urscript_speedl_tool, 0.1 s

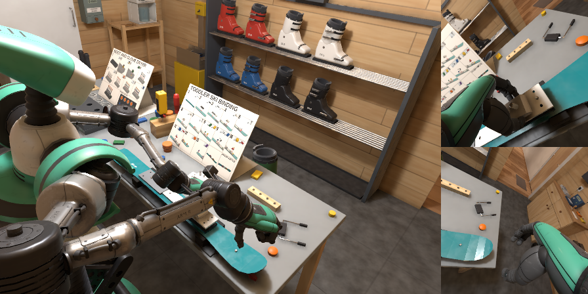R 112 592 496, 1 100 1, 92 -1 39, 56, tips 15 11 124, 24 82 125, 6 83 125, -10 40 66, -21 39 60. L -35 726 726, 1 100 1, -71 2 -70, 36, tips 15 -21 124, 24 -72 125, 6 -72 125, -10 -42 56, -22 -42 51. Base. Camera 817, 3 55 83, 100 -5 0

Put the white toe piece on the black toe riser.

speedl(in_tool([0.000, 0.000, 0.000, 0.00, 0.00, 0.00]), a=5) # right
rq_move(106) # right
set_thumb([0.000, 0.000, 0.000]) # right
set_index([0.000, 0.000, 0.000]) # right
set_middle([0.000, 0.000, 0.000]) # right
set_ring([0.000, 0.000, 0.000]) # right
set_little([0.000, 0.000, 0.000]) # right
speedl(in_tool([-0.007, -0.003, 0.022, 0.00, 0.00, 0.00]), a=5) # left
rq_move(198) # left
set_thumb([0.000, 0.000, 0.000]) # left
set_index([0.000, 0.000, 0.000]) # left
set_middle([0.000, 0.000, 0.000]) # left
set_ring([0.000, 0.000, 0.000]) # left
set_little([0.000, 0.000, 0.000]) # left
set_base([0.000, 0.000, 0.00])
